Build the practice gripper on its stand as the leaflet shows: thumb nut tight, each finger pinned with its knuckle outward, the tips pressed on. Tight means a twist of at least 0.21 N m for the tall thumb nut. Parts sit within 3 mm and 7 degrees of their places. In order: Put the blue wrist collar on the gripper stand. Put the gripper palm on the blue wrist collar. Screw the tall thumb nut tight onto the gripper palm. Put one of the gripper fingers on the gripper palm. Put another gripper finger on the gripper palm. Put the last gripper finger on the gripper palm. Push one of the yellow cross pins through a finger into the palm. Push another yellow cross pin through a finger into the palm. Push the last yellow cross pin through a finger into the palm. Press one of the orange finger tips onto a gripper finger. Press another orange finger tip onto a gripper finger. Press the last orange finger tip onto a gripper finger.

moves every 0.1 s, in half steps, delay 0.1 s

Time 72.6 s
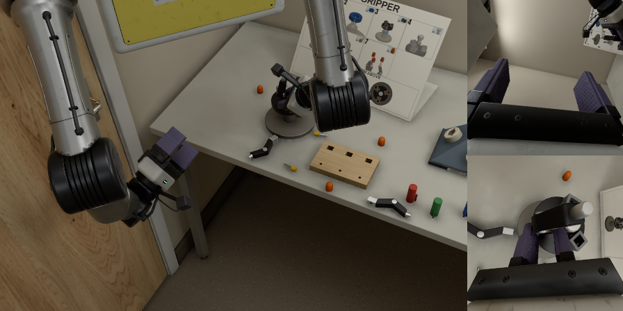C547 R515743522456566561546458578024e534663429 L457700447569463562510590542094e432646378

R513480482e501484478
R521472471
R522468469
R517478480
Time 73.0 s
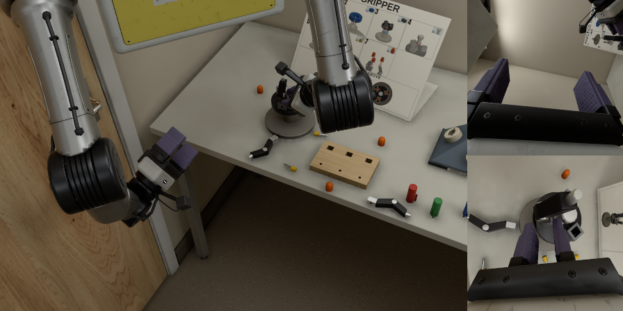C547 R518739518456566561546458579024e535660425 L457700447569463562510590542094e432646378

R505492493
hold
hold
B500501499
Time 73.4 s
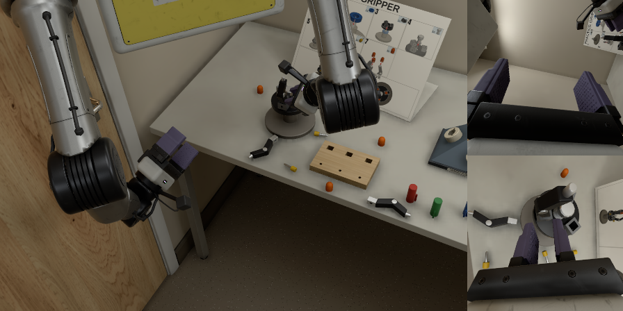C547 R519737516456566561546458578024e536657422 L457700447569463562510590542094e432646378

B499502491
B497503477
B495505461
B493507447
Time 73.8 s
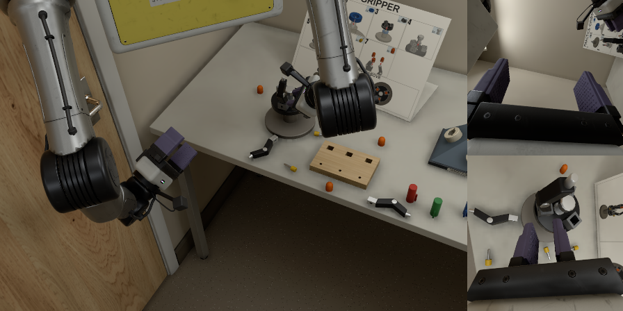C547 R521737513459566563549458576024e535657420 L456700447571463559512590542094e429646379

B492508437
B491508431
B490508430
B490507434
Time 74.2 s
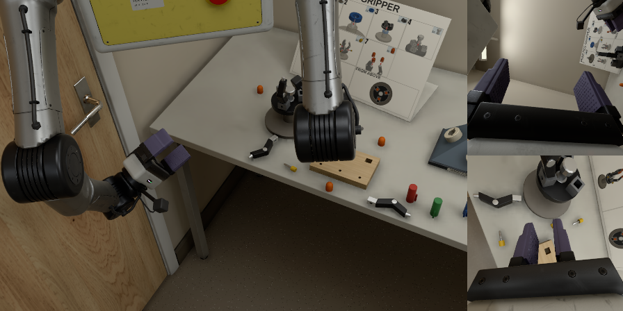C547 R529737495474566570565458564024e521657400 L451700445583463542521590538094e409646385

B491506441
B492505452
B494503466
B497501482
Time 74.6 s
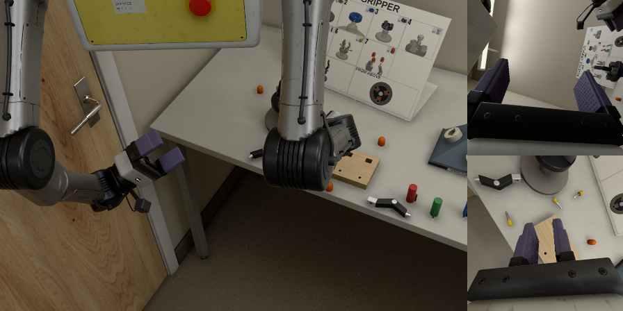C547 R533737481484566573573458554024e511657389 L448700443588463530526590535094e398646390

hold
hold
hold
hold
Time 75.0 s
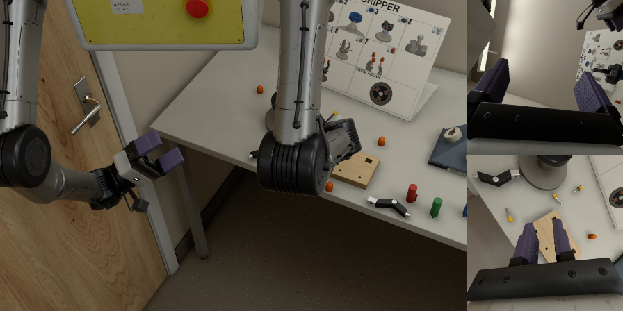C547 R533737481485566573574458553024e510657388 L448700443588463529527590534094e397646391

R505500496499504504500
R527500480494518523500
R549502461488534545500
R556504456484546557500
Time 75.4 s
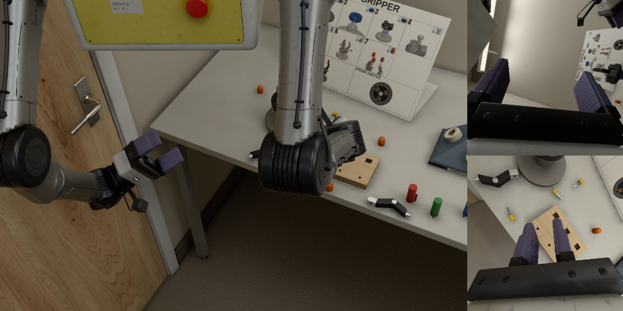C547 R538737477483567572586474544024e513656387 L448700443588463529527590534094e397646391

R550504460483548559500
R544504465483550559500
R546504466481550558500e514502500
R540506467480550559500
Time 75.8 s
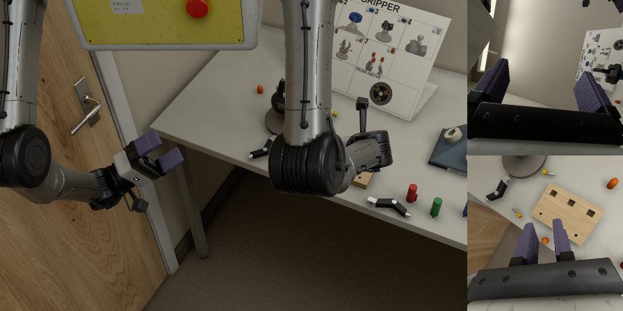C547 R549738468480568570598520509024e516656387 L448700443588463529527590534094e397646391

R538508470480550559500
R538508470478550558500
R537508472478550558500
R534508473477552557500
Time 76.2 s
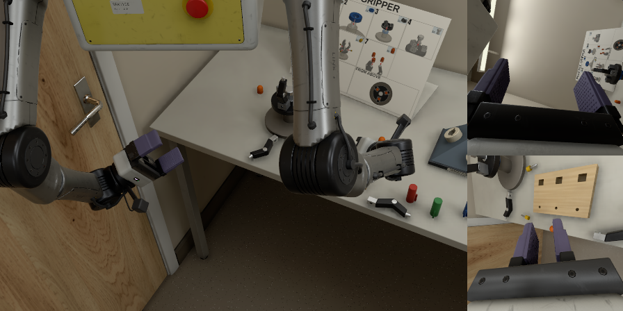C547 R557739462475569568575558469024e522657387 L448700443588463529527590534094e397646391

R534510473476552559500
R534510473476552559500
R536510474475552556500
R534512473474550555500
